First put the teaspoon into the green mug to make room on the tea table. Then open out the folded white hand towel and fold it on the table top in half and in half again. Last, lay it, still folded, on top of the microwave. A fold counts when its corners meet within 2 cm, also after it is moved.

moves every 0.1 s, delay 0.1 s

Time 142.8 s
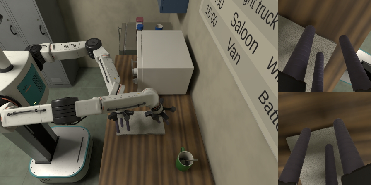C549 R541730389540591502553479418049e426647351 L478732375510590457427478436053e426666490

R498502500
hold
hold
L499499501
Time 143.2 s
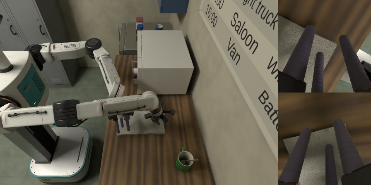C549 R540732389540591503553480418049e426648350 L478732375510590458427478435053e426666490

hold
L498499501
L498498501
hold
hold
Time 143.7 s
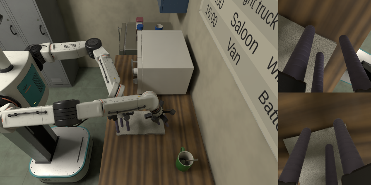C549 R540732389540591503553480418049e426648350 L478731376510590458427478435053e426666490

R499499500
hold
R499503500 L499504501
R499511499500501500500 L498512502500501500500
R499517499500502500500 L499518503e501515500
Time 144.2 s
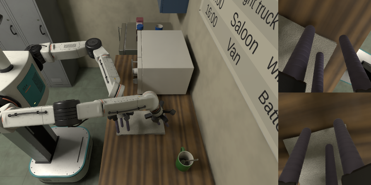C549 R541733389540591503553480418049e427649351 L478733376510590458427478436053e426667490

R499517500 L499518503500501500500e500516499
R499515500 L499515501e500514498
R499512499 L499512500e500511497
R497509500500500499492 L499509501500500499489e500508499
